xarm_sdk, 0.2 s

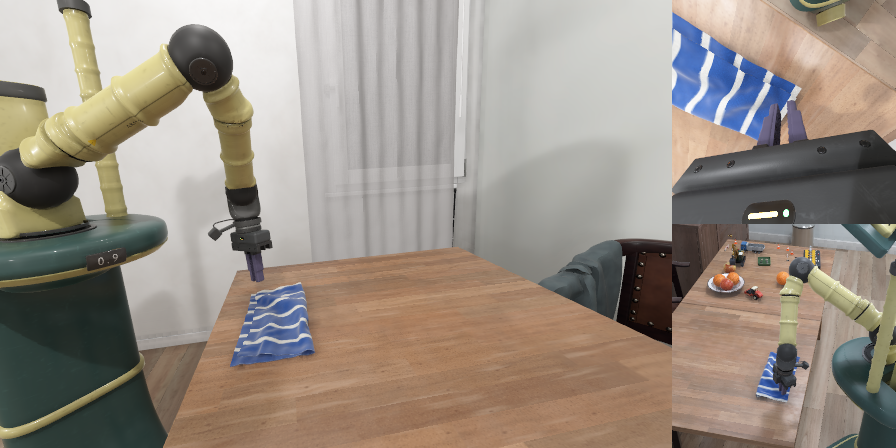R 243 332 56, 10 0 -100, -99 6 -10, 11. Camera 847 -145 339, -57 80 -21, 82 57 -5
arm.set_servo_cartesian([243.0, 332.2, 55.8, -174.3, 0.2, -93.7])
arm.set_gripper_position(85)

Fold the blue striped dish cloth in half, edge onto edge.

arm.set_servo_cartesian([249.4, 332.2, 55.7, -178.7, -0.2, -93.7])
arm.set_gripper_position(21)
